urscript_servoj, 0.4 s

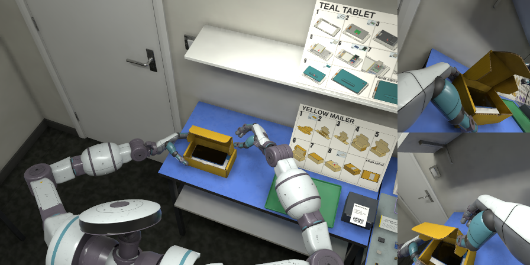R joints 110 65 -66 106 100 -37 44, 796 -194 995, 0 78 -62, 99 7 9, 35, tips 22 30 153, 30 85 154, 6 86 154. L joints 95 54 -73 107 85 -13 62, 771 31 839, -6 -94 -34, -100 6 0, 119, tips 22 11 152, 30 -136 149, 6 -132 155. Torso joints 279. Base. Camera -277 -493 2487, 56 25 -79, 34 -94 -6
servoj([1.9128, 1.1427, -1.1605, 1.8494, 1.7449, -0.6538, 0.7755]) # right
rq_move(181) # right
set_thumb([0.022, 0.030, 0.153]) # right
set_index([0.030, 0.085, 0.154]) # right
set_middle([0.006, 0.086, 0.154]) # right
servoj([1.6506, 0.9381, -1.2773, 1.8755, 1.4789, -0.2206, 1.0857]) # left
rq_move(0) # left
set_thumb([0.022, 0.011, 0.152]) # left
set_index([0.030, -0.136, 0.149]) # left
set_middle([0.006, -0.132, 0.155]) # left
set_torso([0.279])
set_base([0.000, 0.000, 0.0000])

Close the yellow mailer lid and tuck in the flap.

servoj([1.7494, 1.1486, -1.1022, 1.8296, 1.9346, -0.5122, 0.4948]) # right
set_thumb([0.021, 0.030, 0.153]) # right
set_index([0.030, 0.085, 0.155]) # right
servoj([1.6526, 0.9380, -1.2782, 1.8750, 1.4721, -0.2271, 1.0944]) # left
rq_move(20) # left
set_thumb([0.021, -0.003, 0.154]) # left
set_index([0.030, -0.120, 0.153]) # left
set_middle([0.005, -0.113, 0.157]) # left
set_base([0.000, 0.000, -0.0004])
